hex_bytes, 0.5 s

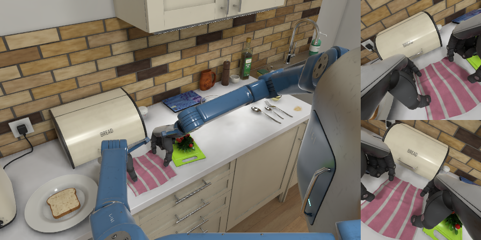R -103 808 867, -18 97 -14, -58 1 82, 50, tips 22 17 177, 21 115 178, 9 62 105, -14 57 94, -30 56 84. L -229 806 778, 20 97 12, 58 -2 -81, 49, tips 22 -18 176, 22 -115 178, 9 -62 105, -14 -57 94, -30 -56 85. Camera 1765, -1 58 82, 100 2 0

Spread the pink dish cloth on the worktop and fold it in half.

7F7802860800800800A268008008008008008008008008008008008008008008007F87F3864803800812A3B800800800800800800800800800800800800800800800
